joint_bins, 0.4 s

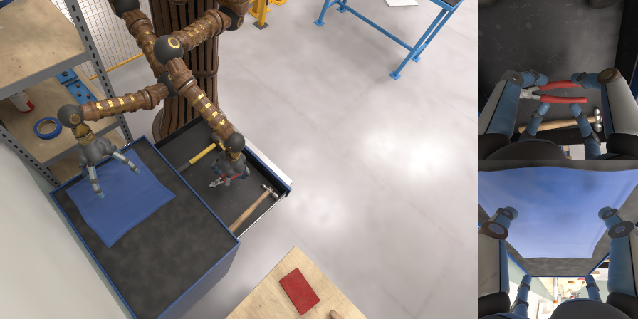R joints -39 75 72 93 -49 -107 -131, 824 -187 1060, 31 30 -91, -5 95 30, 195, tips 0 -110 179, 110 0 179, 0 109 179, -109 0 179. L joints -35 105 117 94 -104 -63 -61, 724 294 933, 0 0 -100, -99 14 0, 70, tips 0 48 178, 43 0 178, -1 -42 178, -48 0 178. Torso joints 328. Camera 1326 241 2147, -49 7 -87, -3 99 10

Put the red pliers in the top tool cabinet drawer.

128 128 128 128 128 128 128 255 128 128 128 128 128 128 128 128 128 128 128 128 132 117 137 123 137 137 126 72 128 128 128 128 128 128 128 128 128 128 128 128 128
